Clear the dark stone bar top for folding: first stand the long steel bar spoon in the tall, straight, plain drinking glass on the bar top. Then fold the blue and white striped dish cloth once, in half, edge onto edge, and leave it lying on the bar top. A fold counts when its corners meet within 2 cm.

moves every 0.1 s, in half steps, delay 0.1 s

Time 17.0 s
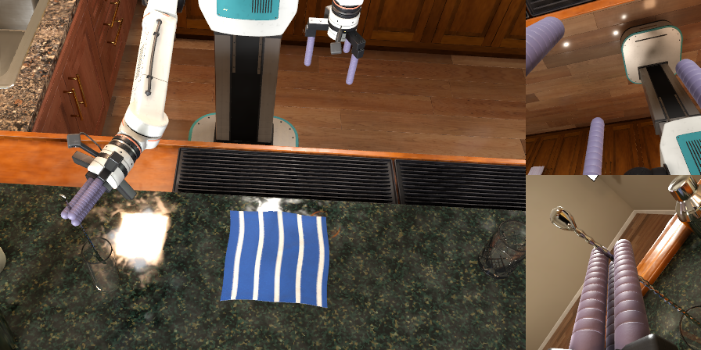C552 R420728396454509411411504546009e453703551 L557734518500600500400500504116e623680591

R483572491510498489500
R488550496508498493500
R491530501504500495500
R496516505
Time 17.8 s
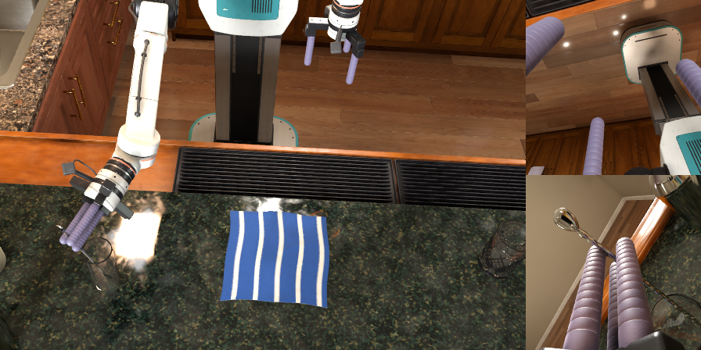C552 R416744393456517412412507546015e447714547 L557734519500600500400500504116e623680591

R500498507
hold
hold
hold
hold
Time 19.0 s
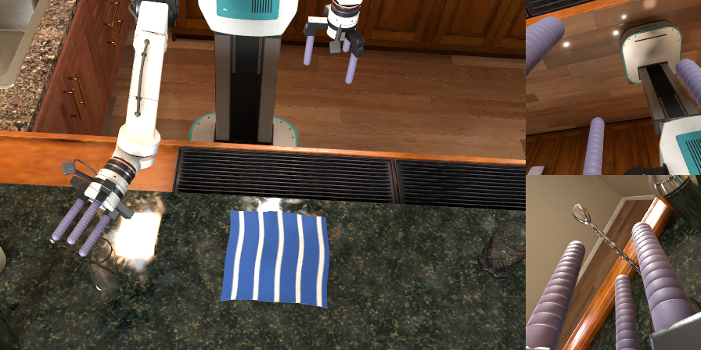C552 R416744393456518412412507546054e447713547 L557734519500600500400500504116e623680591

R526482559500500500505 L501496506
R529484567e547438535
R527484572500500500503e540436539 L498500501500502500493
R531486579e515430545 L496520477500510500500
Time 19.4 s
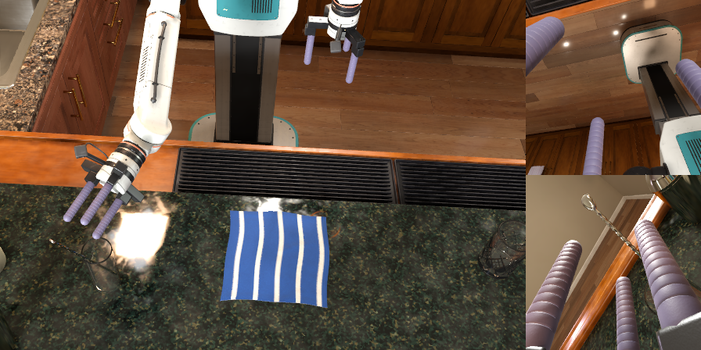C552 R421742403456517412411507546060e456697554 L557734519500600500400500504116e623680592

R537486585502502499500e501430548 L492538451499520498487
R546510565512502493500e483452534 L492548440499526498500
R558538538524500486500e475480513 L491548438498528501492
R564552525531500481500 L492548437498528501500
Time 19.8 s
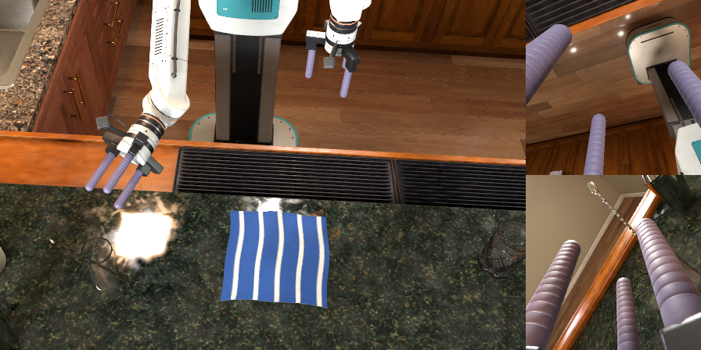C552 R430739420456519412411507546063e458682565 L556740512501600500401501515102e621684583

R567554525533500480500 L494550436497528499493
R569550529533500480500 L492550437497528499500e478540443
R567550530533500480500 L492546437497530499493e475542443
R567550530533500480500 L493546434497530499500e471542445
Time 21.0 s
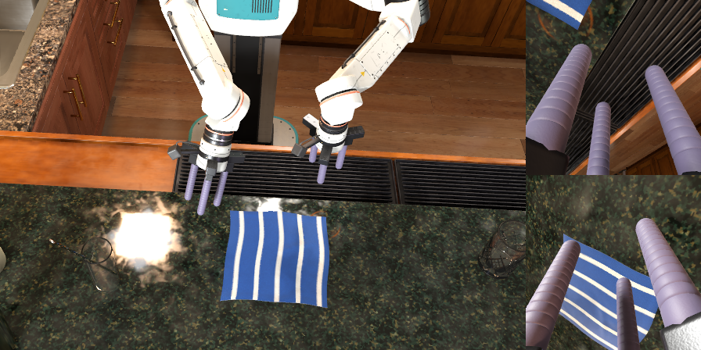C552 R480773438481587456416508553063e452695555 L551773464501600500434501575060e599709550

R571542532531500481500 L494546436497528499500
R565544531529500482500 L493546441497526499500
R554546528524500486500 L493546450496520498500
R543548525519500489500 L494546459496514498500
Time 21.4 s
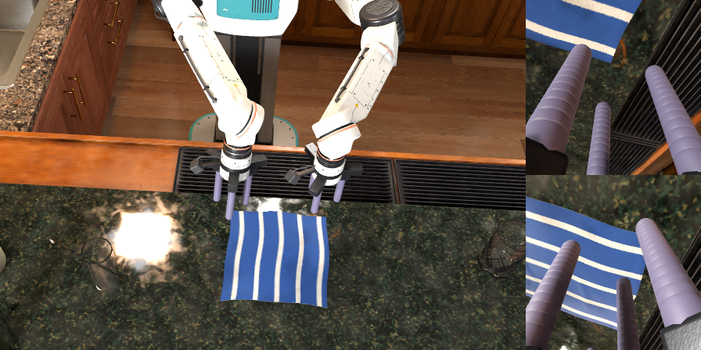C552 R496783444494597478417507555063e460710549 L550784449500600500451500587060e585720542

R533550520 L494548471
R521546515501500497500 L495544484
R507526512 L498524497
hold
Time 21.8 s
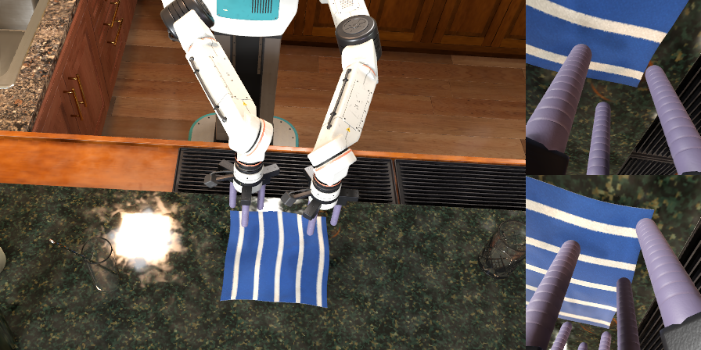C552 R505795447499599486417507556063e465721547 L549795441501600499456501590060e573729539

hold
hold
hold
hold
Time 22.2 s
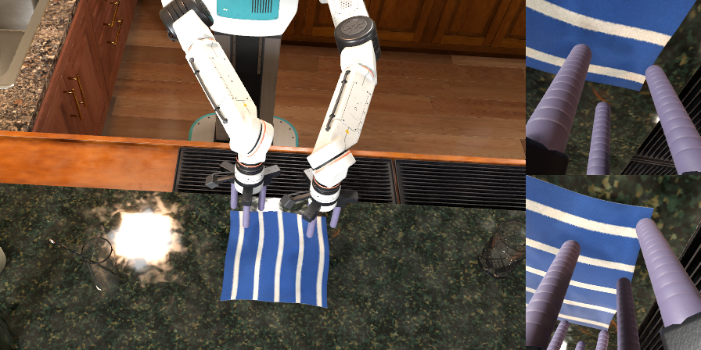C552 R505795448499599486417507556063e465721547 L549796441501600498456502590060e573730539

R496500505
R494498506
R494498506
hold
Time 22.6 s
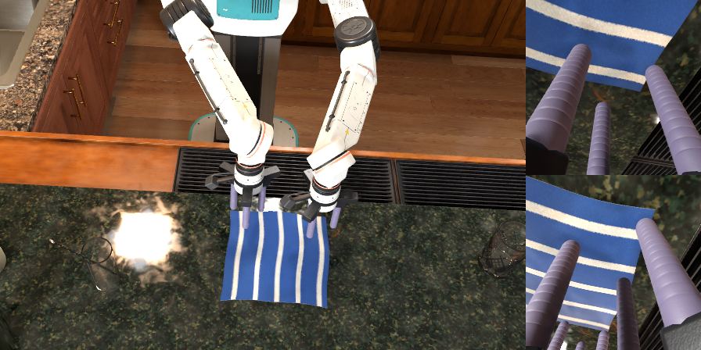C552 R505796447499599486417507556063e465722547 L549796441501600498456502590060e573730539

hold
R497514507 L500514507
R497528507502500499500 L500528507501500502500
R497530507 L499530505
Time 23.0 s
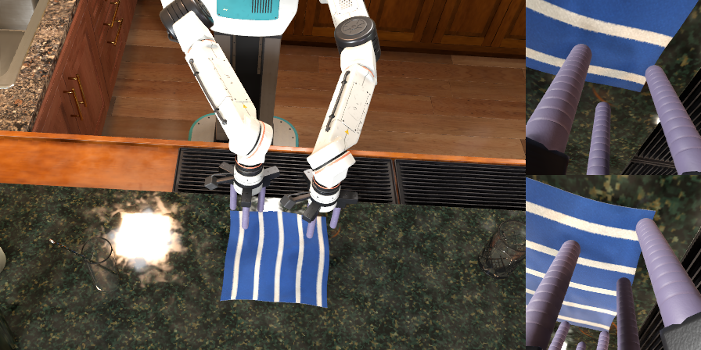C552 R504797447499599486417507556063e465722547 L549797441501600498456502590060e573730539

R496522505 L497524507
R495514508 L498514508e488526496
R495512510500500500497 L496510509
R483514518503498501500 L484510516
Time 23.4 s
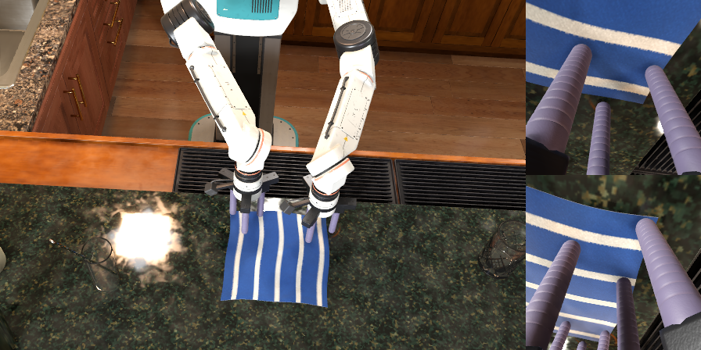C552 R504801447499599487417507556062e465726546 L549802441501600499456501590060e573733538

R466514525507498500500 L467510527
R452514533511498498500 L454510537500498500500
R447514536511498498500 L449510540501496502500
R451514534511498498500e464482498 L452512536
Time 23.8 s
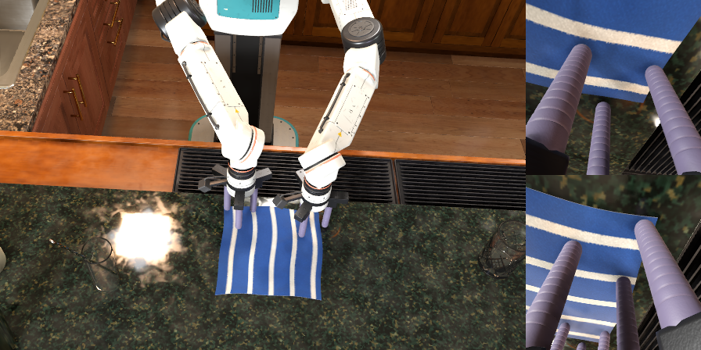C552 R499802452499600491417505555059e458720546 L544802446501600499456501590060e578731539

R456514531512496500500 L457512533501498502500
R464514529509496499500 L462510530
R468514524507498500490 L468510524501498502490
R484514519504500500500 L474510515
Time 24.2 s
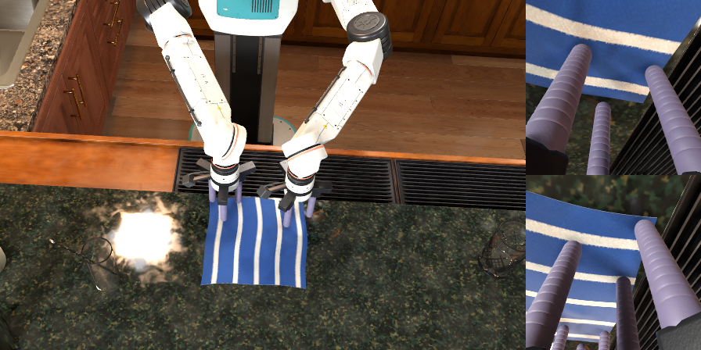C552 R490802458500600498416501554059e450714547 L535802453500600500454501589060e581727540

R498512513502500499490 L479510508500500500490
R508512509502500499490 L483510503500500500490
R513512511502500499490 L483510503499500503490
R516512511499500498490 L486510504499500503490
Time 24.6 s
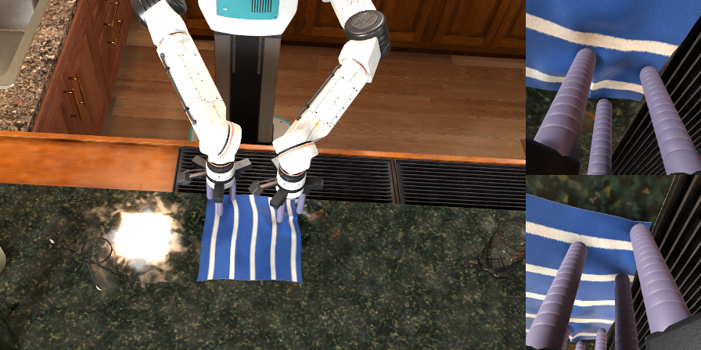C552 R489802460500600500416500554049e449713547 L530802455501600500454500589050e579727540

R515512510499498498490 L486510504499500503490
R512512509501500495490 L483510503500500504490
R514512508499500491490 L482510501500500507490
R515512510500500488490 L482510501500500512490e506522499
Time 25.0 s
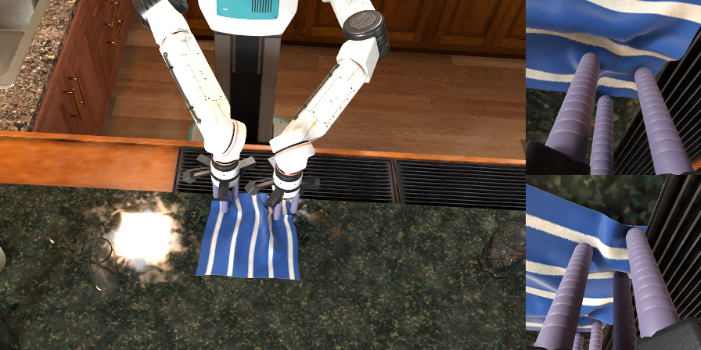C552 R491802462501600500416501554039e449712547 L527802455499600500454499589039e578727540

R516514511501500486500 L483510503501500513490
R510514505501500490490 L490512503501500509490
R505514504500500496490 L495512503499500503490
R505514504500500496490 L497512502499500503490
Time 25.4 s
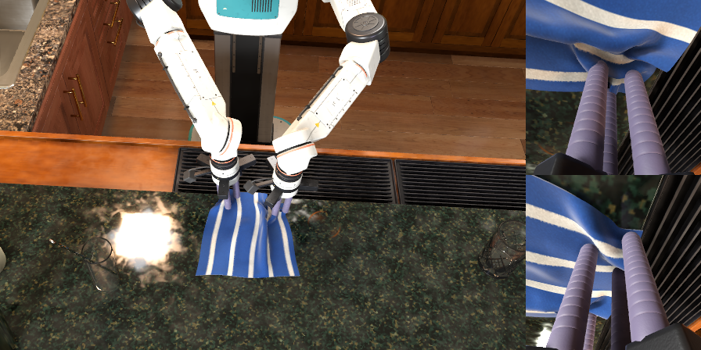C552 R493802462507600500416506554030e446711547 L525802455492600500454496589021e580729540

R502514503501500497490 L498512501501500502494
R502514503499498498490 L498512501500500500494
R504514502499498498494 L498512501500500500495
R504514502501500497495
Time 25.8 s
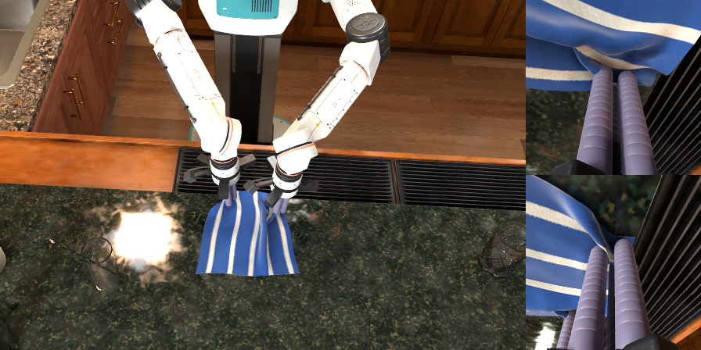C552 R494802463508600499416507554010e445711547 L525802455492600500454496589009e580729540

R502514503502500499495
R502514503500500500495
R502512503 L499508503
R501498502501500497500 L499498503
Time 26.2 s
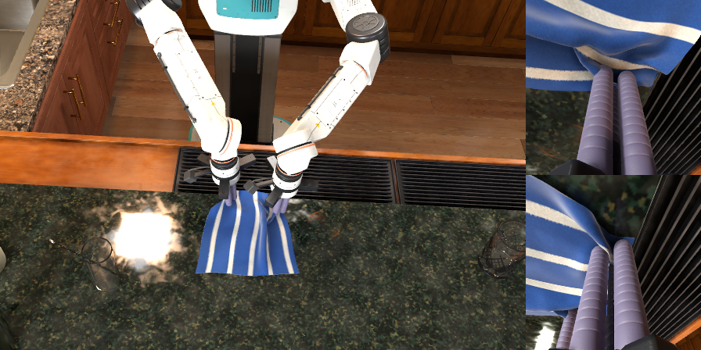C552 R494802463508600499416507554009e446711547 L525802455491600500454496589008e580729540

R501482502 L498484504499500503500
R501460502500500496500 L499464510500500504500
R500440507499500494500 L499448517500500504500
R497432511499500494500 L499440522499500505500
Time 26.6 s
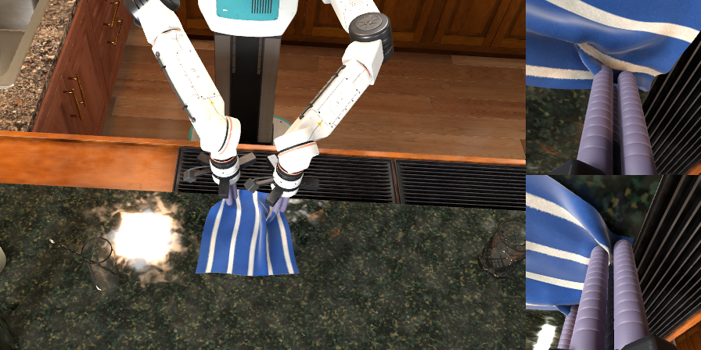C552 R494798462510600500416508554009e444709548 L525799455490599501454495589008e582726540

R499438510499500494500 L499444522501500506500e510486505
R499464505 L500466512502500503500
R499490503502500499500 L499492503
hold
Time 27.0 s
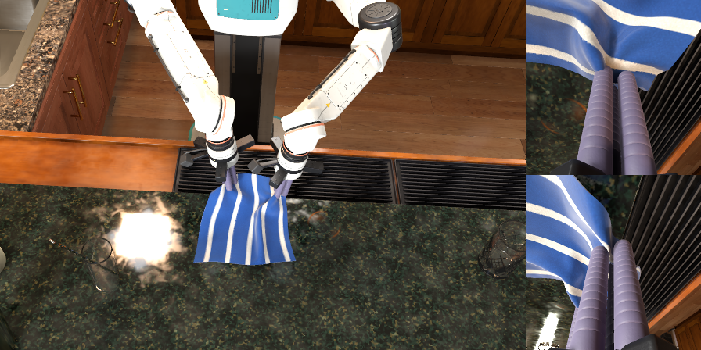C552 R494786463514599498417512554009e441703551 L525788459486599500454493588008e586721542

hold
hold
hold
R500496504 L500496504
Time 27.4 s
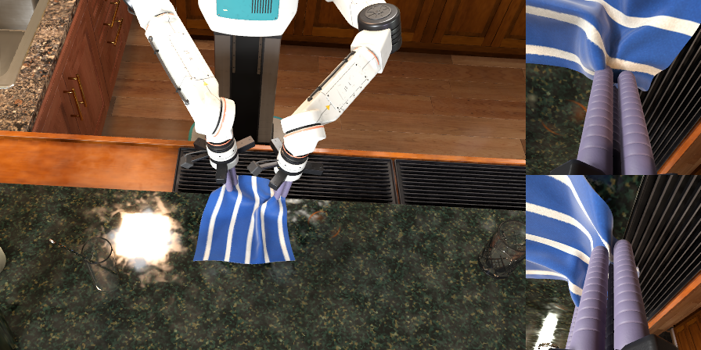C552 R494787463514599500417512554009e441703551 L525789458486599501454493589008e586721542

R502496503
L499498503
hold
hold
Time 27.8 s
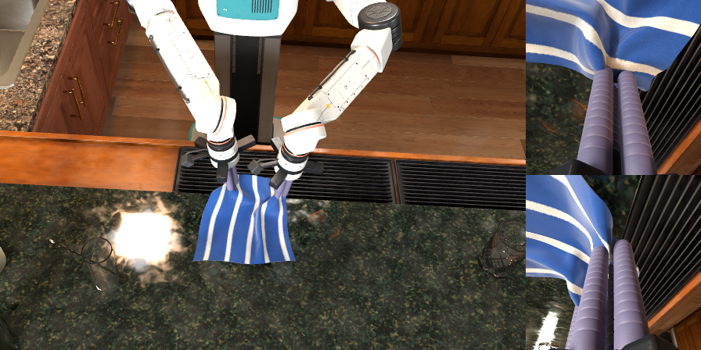C552 R495786463514599499417512554009e442703551 L525788459486599501454493589008e586721542

hold
hold
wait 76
R499494503 L500494504
R500474507 L501476509498500501500
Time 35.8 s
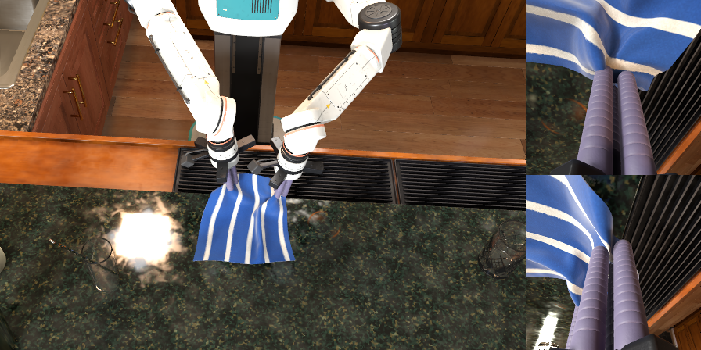C552 R495786463514599499417512554008e442703551 L525788459486599501454493589008e586721542

R499450514499500498500 L500456516499500503500
R498432520500500496500 L500442523500500504500
R499428522e499472514 L499436529500500504500e510482508
R499432522500500496500e501474513 L501440532502500503500e514484508
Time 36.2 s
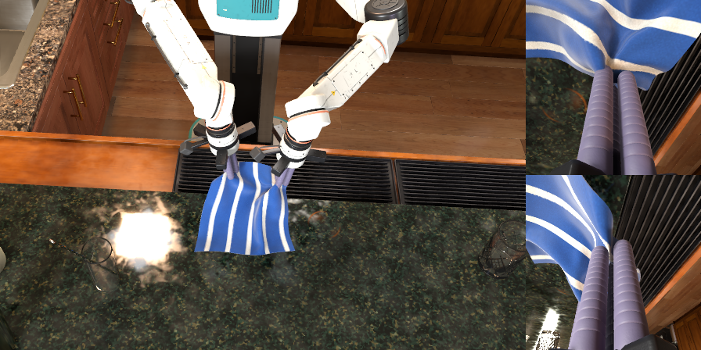C552 R495775466516599499417514554008e439698553 L525778462484599500454492589008e589716544

R500440523500498496500e497478514 L501448532502500503500e513482511
R500448523501498495500 L498454532500500504500e513482511
R499456522 L498456532e513484511
R499464522501500497500 L500462528502500503500
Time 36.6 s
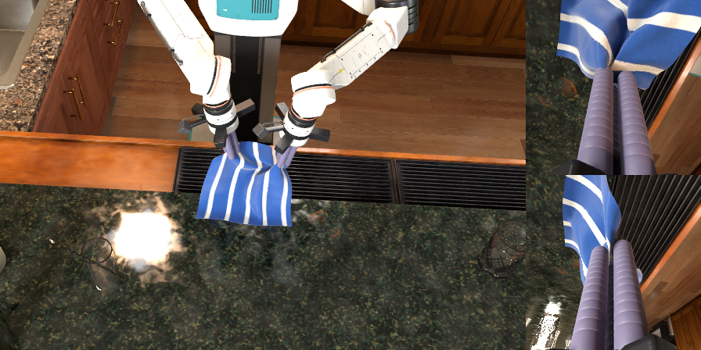C552 R495763470519598499417517553008e437690558 L525768468481598500454491588008e595711548

R499470522 L501470521
R499482514501500497500 L498482513501502502500
hold
L499500503
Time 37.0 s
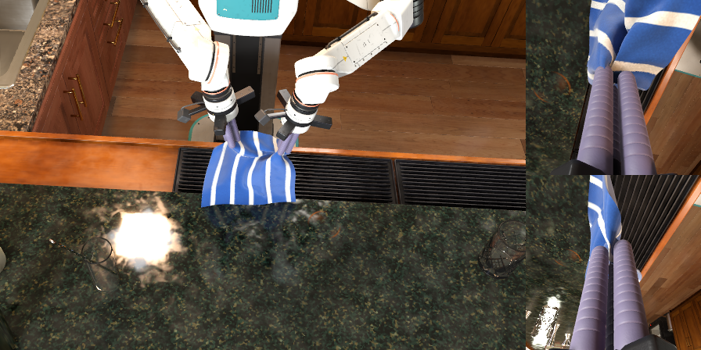C552 R495757473521598499417518553008e435687561 L525762472480598501455490589008e598708550

hold
hold
hold
hold
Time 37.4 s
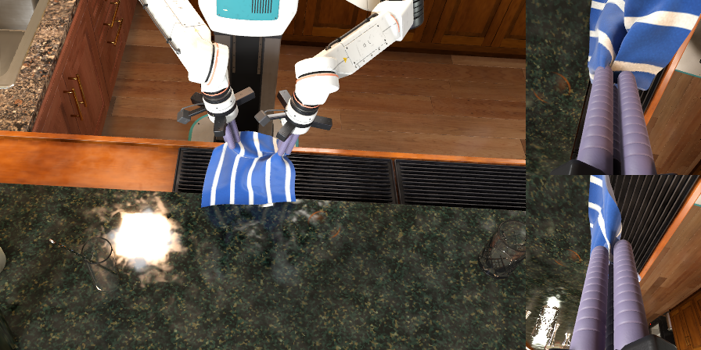C552 R495757473521598499417518553008e435687561 L525762472479598501455489589008e598708550

R498498504
hold
hold
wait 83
R498496501 L498496501
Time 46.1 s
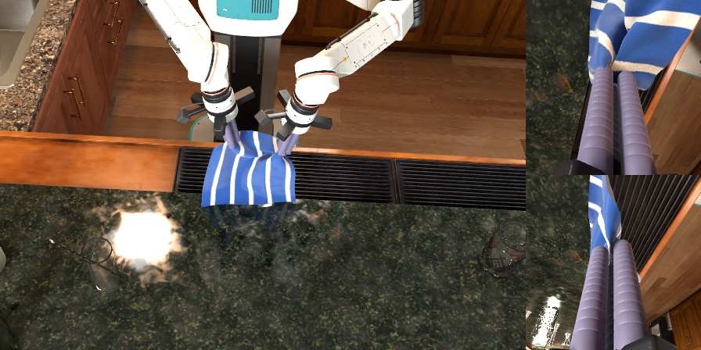C552 R495757473521598499417518553008e435687561 L525762472479598501455489589008e598708550

R499490482 L498494485
R496484463 L497494467
R497488453499500498500 L496500458499500503500
R498492450 L498502457
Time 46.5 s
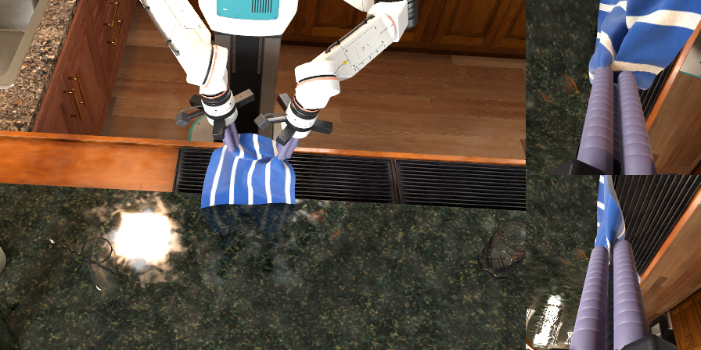C552 R495755469521598500417518553008e438690558 L525761468479598502455489589008e594709548

R497498448497502499500 L499500456496498500500
R497506448492502498500 L498502454491498501500
R497514448485504498500 L497508453485496502500e475524485
R497518448478506499500 L496514451478494502500e490522487
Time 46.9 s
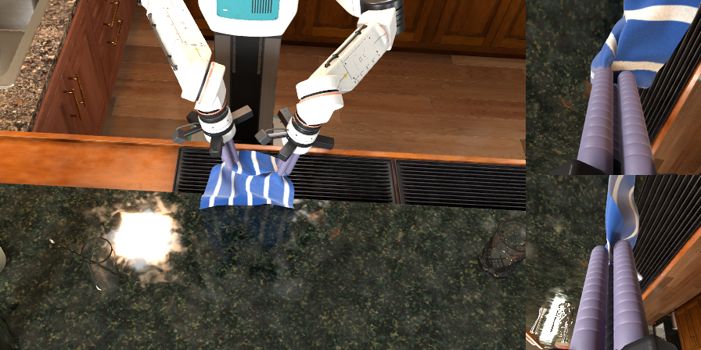C552 R495756455523597496418521553008e448701552 L525763456477597498454492589008e586711545

R499522452477504500500 L497520455478496502500e498520492
R498524457481504500500 L499520463480496502500e501520495
R496518474488504500500 L498514478487496501500
R499506494
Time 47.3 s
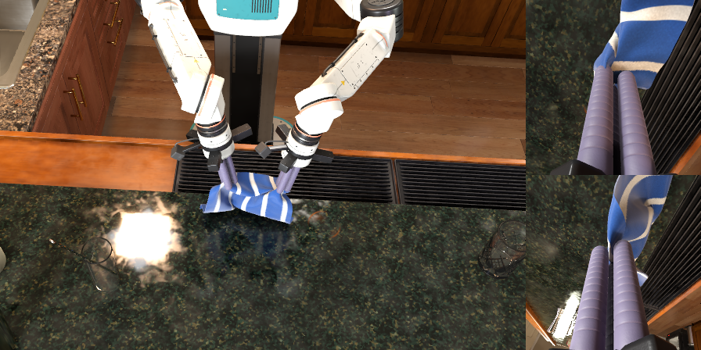C552 R494761444522596482420528553008e449706550 L524767446476596484451503587008e586715544

R498498504497500499500
hold
hold
hold
